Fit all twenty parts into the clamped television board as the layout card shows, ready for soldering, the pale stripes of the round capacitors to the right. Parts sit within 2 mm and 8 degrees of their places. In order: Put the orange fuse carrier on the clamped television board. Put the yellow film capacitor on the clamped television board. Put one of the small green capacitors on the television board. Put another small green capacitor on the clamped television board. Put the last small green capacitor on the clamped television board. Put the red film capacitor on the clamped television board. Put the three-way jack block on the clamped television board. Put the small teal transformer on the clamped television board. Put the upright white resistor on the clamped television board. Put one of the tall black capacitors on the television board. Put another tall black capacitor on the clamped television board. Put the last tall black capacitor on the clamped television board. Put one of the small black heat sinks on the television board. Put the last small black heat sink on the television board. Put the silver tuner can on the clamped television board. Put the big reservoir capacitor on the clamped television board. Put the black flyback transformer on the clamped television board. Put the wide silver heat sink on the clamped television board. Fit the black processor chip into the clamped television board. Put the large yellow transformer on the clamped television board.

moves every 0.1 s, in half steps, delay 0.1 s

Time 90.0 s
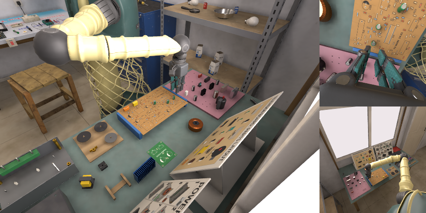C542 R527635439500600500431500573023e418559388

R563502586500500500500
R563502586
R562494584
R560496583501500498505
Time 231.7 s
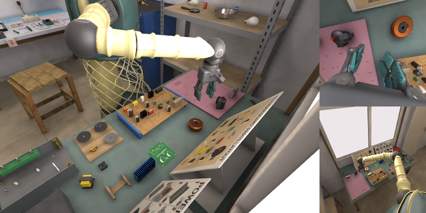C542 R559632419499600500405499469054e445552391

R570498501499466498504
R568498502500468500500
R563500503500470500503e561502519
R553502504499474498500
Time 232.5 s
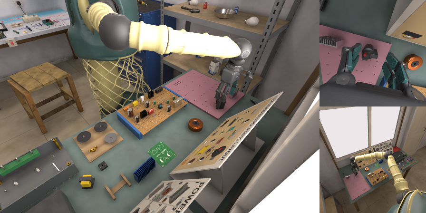C542 R584633419500600500426500433069e469550398

R506510500498500499504
R502506501
R499500502501500498500
hold
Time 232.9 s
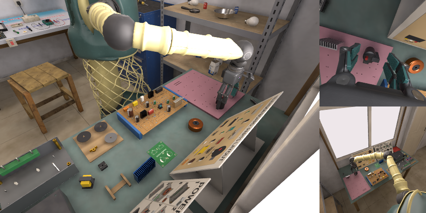C542 R586635419500600499427499432073e471551399

R500500500500500500497
hold
hold
R498498501500500500507
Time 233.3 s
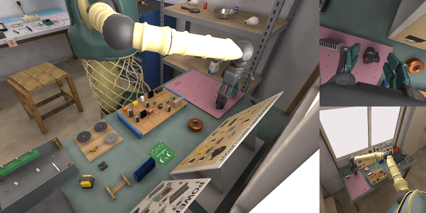C542 R586635419500600500427500431073e471551399

hold
R499498502
hold
hold
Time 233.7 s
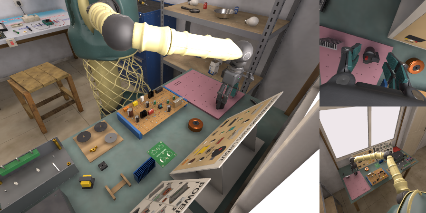C542 R586635419500600500427500431070e470551399

hold
R500504500
R499510502500500500497
R499520502500500500507
R499528502
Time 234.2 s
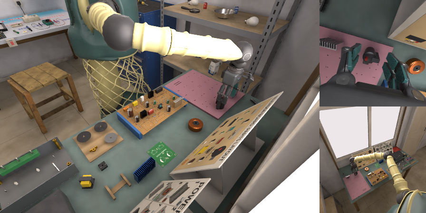C542 R586636419500600500427500432067e471552399

R499532502
R499532502500500500497
R499524502
R499514502
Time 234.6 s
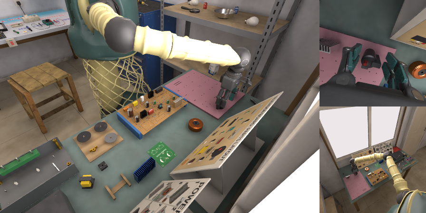C542 R586643419500600500427500432067e472554399

hold
R499500502
R501498502498500499483
hold
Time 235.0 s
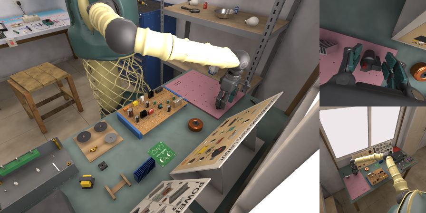C542 R586645419500600500427500432064e472554399

R499500502
hold
hold
R500500500500500500490
hold
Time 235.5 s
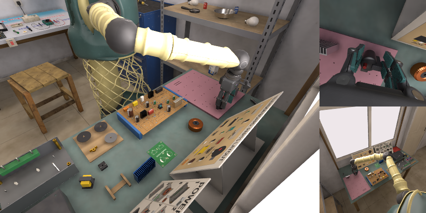C542 R586644419500600499427500432053e472554399

hold
R499492502
R500480500
R500464500
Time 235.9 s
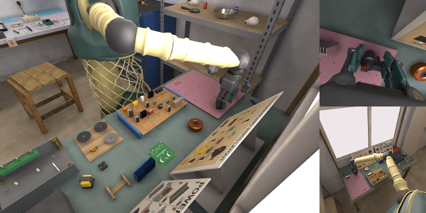C542 R586644419500600499427500432053e472554399

R499452502
R494450500
R483456493
R465468484
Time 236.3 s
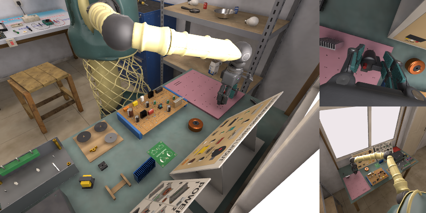C542 R585635419500600499427500432053e470551399

R446480479
R427490471
R414494466e412518471
R406498463
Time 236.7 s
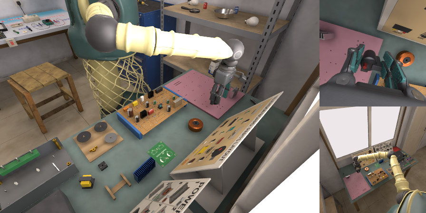C542 R572631413501600499427500432053e458550395

R402498464
R400500466
R401500466
R403498462
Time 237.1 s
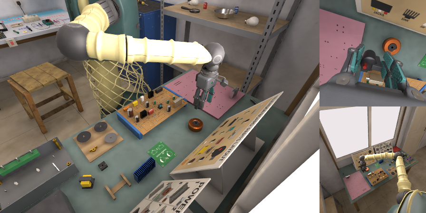C542 R551632405501600499427500432053e436555389

R401498460
R401498460
R403500462
R406498463
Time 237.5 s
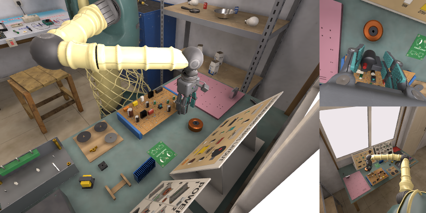C542 R530632396501600500427500432053e413563388

R408498464
R406496463
R407496462
R414496466
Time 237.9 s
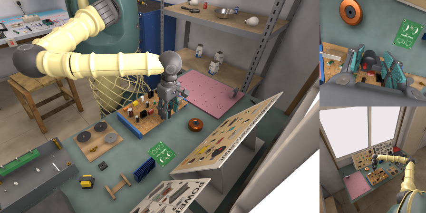C542 R510632388501600500427500432053e392572391

R427496471
R441498479
R456500488
R471500494499498502500
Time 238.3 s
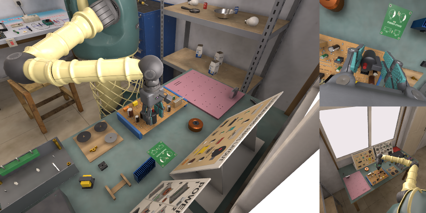C542 R495632381501600500427501432053e377581396

R484502500
R493508504
R498510506
R500506506
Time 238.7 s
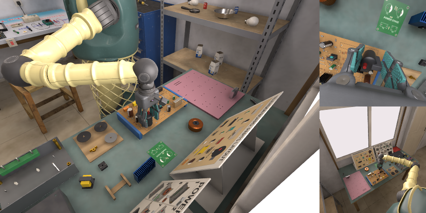C542 R491634380500600500428500431053e373583397

hold
hold
hold
hold
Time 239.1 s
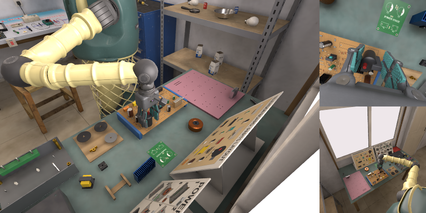C542 R491635380500600500428500431053e373583398

hold
hold
hold
hold
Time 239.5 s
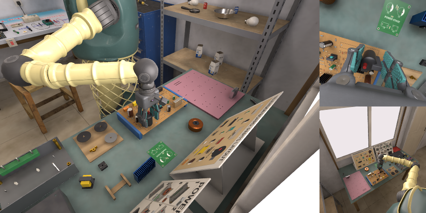C542 R491635380500600500428500431053e373583398

hold
hold
R499502498
hold
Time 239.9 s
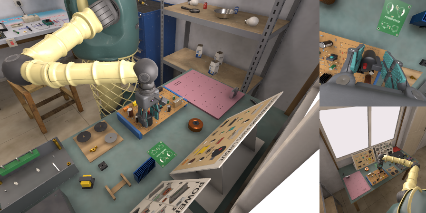C542 R491635380500600500428500431053e373583398

R500502500
hold
hold
R498500499
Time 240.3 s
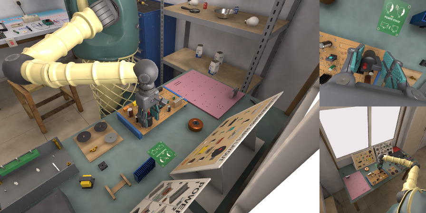C542 R491635380500600500428500431053e373583398

R496502499
R496502501
R498500501
hold
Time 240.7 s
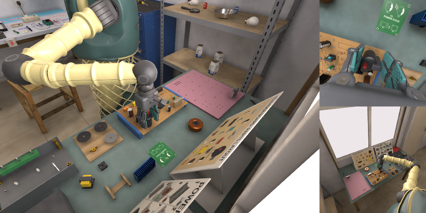C542 R491636380501600500428500431053e372583398

hold
R499500502
hold
hold
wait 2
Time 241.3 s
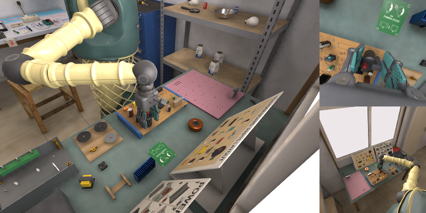C542 R491636380501600500427500431053e372583398

R499502502501500502500
R499504504
R499506504
R499508504
R499510504
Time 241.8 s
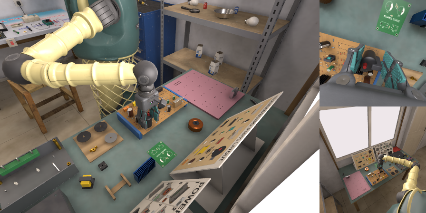C542 R491636380500600500427500431053e372583398

R498512506
R499514504
R499516502
hold
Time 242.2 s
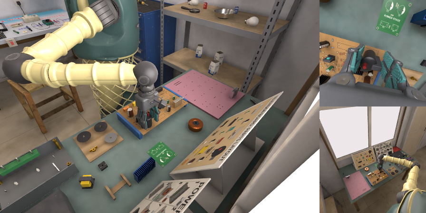C542 R491637380500600500427499431053e372583398

R498512501
hold
hold
R499512502
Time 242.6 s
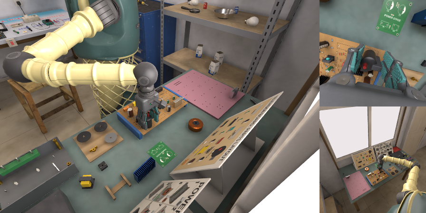C542 R491637380500600500427500431053e372583398

hold
R499514502
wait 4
R499510502
R499506502500500500515
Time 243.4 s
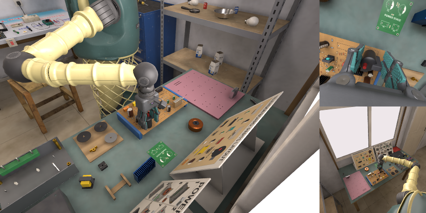C542 R491638380500600500427500431053e372583398

R499506502500500500510
hold
hold
hold
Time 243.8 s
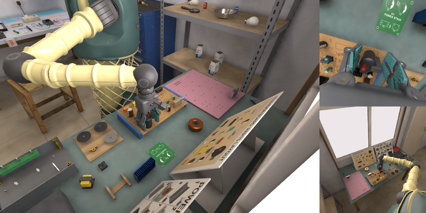C542 R490639379500600501427500431063e372583398

hold
hold
hold
R502494509
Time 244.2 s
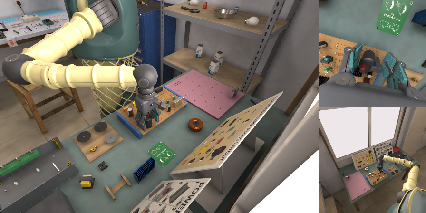C542 R490639379500600501427500431063e372583398

R501492511
R502494509
hold
hold
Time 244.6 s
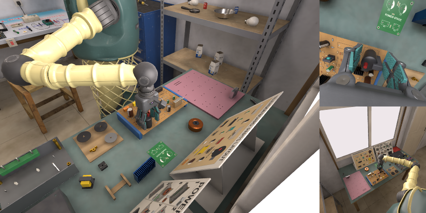C542 R491637380500600500427500431063e372583398

hold
hold
R499492502
R499482502
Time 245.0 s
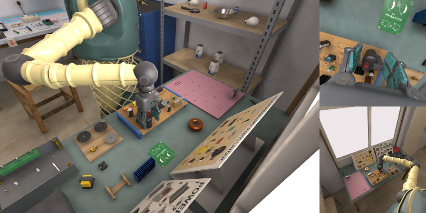C542 R491637381500600500427500431063e372583398

R499470502
R500462500
R500466500
R500476500
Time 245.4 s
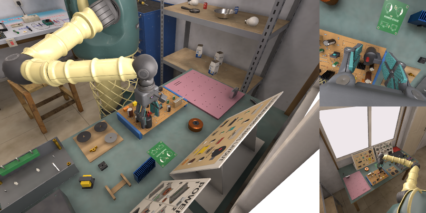C542 R491630381500600500427500431063e373583398

R502478499
R504474499
R512478503500504500500
R522484510500510500503
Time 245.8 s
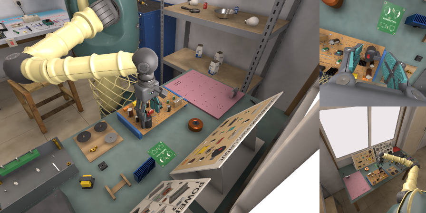C542 R491625381500600500427500432063e374583397

R539492523500516500503
R559496535500522500494
R575500544498528499500
R585500553498532499493
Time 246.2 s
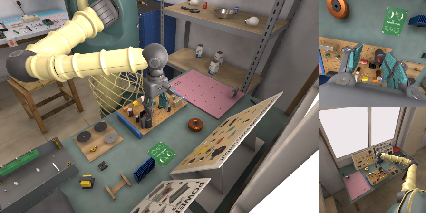C542 R501623386500600500418500442058e381579394

R590500556500534500500
R593498555500536500500
R595498554500536500500
R597496554501534498495e592462490
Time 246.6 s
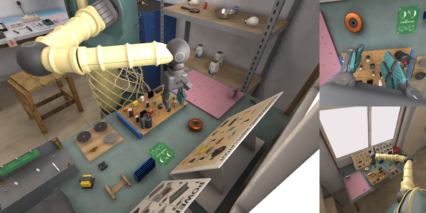C542 R521624397499600500406499466057e399568389

R593498553501534498500
R589502552501536498500
R590500548501536498500e591468502
R587502545501534498496
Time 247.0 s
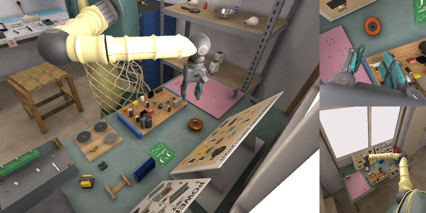C542 R541623409499600500400499491052e421558388

R589502546501534498500
R591502546501536498500
R593502547501536498500
R594500551499534498495
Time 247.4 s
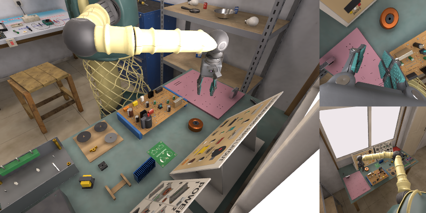C542 R560624419499600500402499518047e442552391

R592498551499534498500e596486527
R591496552501536498500
R589500552501536498500
R589500552499534498496
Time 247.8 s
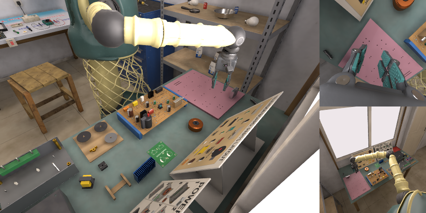C542 R580624430499600501410499543042e464547397

R589498552499534498500
R587496551501534498500
R576500542500530500500
R559504533498524499500
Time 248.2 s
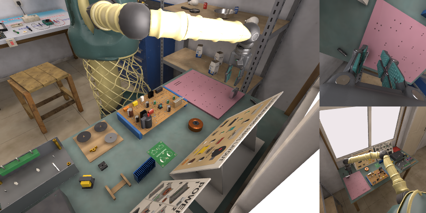C542 R599624441499600500423499564038e483545407

R540506521499516498500
R523512513501510498503
R514526508501506498500
R511538505
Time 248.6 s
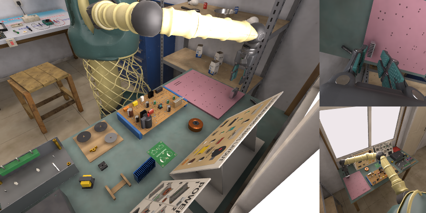C542 R607626445499600500431499573042e493545413

R505546504500500500495
R499548502
R499538502
R500524500
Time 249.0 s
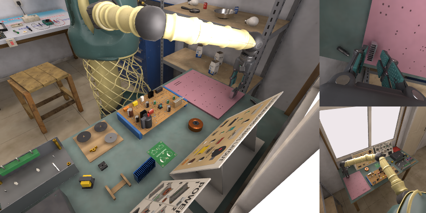C542 R608636446499600500432499573036e496549414

R499510502
R499502502
hold
hold
hold
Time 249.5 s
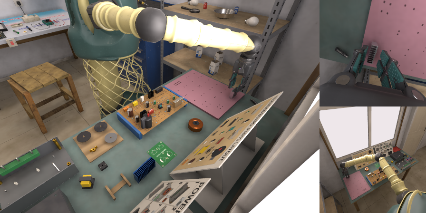C542 R608638445499600500431499573036e496550414

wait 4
R499500498
R499502498
R499502498
hold
hold
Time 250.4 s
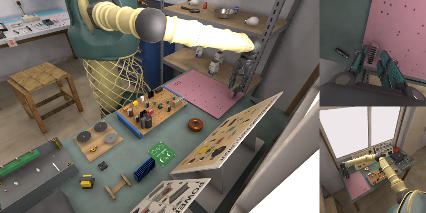C542 R608639445499600500431499573036e496550414

hold
R499504502498500499503
R499510502498500499494
R501518502
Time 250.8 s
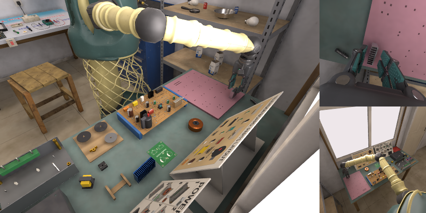C542 R608640445500600500431500573039e496550414

R502524501500500500489e501520498
R500522500
R500514500
R499506502
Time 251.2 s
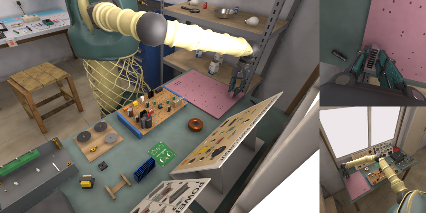C542 R608644445499600500432500573028e497553414

hold
hold
R500498500501500498484
hold
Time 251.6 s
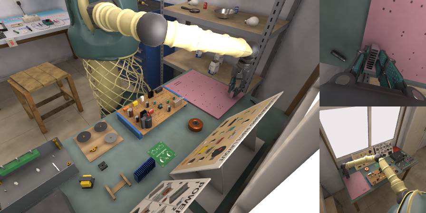C542 R608645445500600500431500573027e497554414

hold
hold
hold
R499498502500500500492
hold
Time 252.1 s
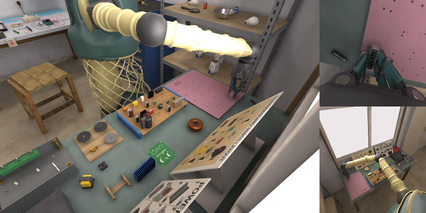C542 R608645445500600500431500573018e496554414

hold
R501490502
R501480502
R499466502
R498454501
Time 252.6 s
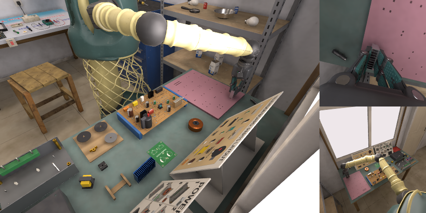C542 R608643445500600500432500573017e496553414

R498440501
R496432499
R487440494499500502500
R474454489
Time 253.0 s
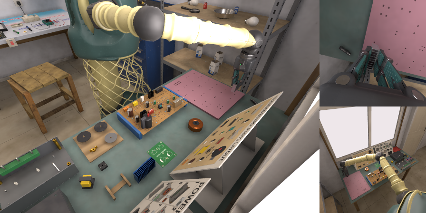C542 R608631445501600500431500573017e494548413

R455472481
R441484473
R424492466
R413496463
